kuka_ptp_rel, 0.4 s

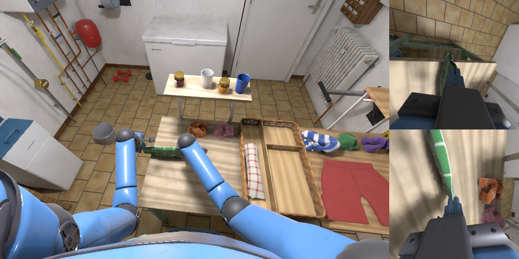R joints -37 21 72 -8 -73 -53, 542 100 112, 35 10 -93, 94 0 35, 2. L joints 18 7 91 6 -79 72, 542 337 112, 35 0 -94, 94 0 35, 2. Torso joints 802. Base. Head 6 54. Camera 103 7 918, 58 6 -81, 10 -99 0

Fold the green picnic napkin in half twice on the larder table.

R: PTP_REL {A1 -4.28, A2 -6.46, A3 1.97, A4 -6.61, A5 8.42, A6 6.19}
R: GRIP(3.0)
L: PTP_REL {A1 2.47, A2 -8.04, A3 2.27, A4 3.43, A5 11.46, A6 -4.12}
L: GRIP(3.1)
